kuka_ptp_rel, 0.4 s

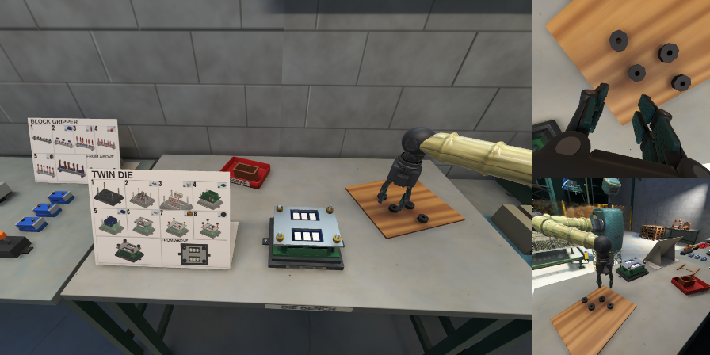R joints 109 66 64 101 -84 -80 -111, 723 -454 97, -1 1 -100, -59 -81 0, 51. Torso joints 637. Base. Camera 137 -3 659, 79 -1 -62, -1 -100 0

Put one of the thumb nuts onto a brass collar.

PTP_REL {A1 -1.25, A2 -0.88, A3 -0.96, A4 -5.52, A5 0.61, A6 1.57, A7 -12.49}
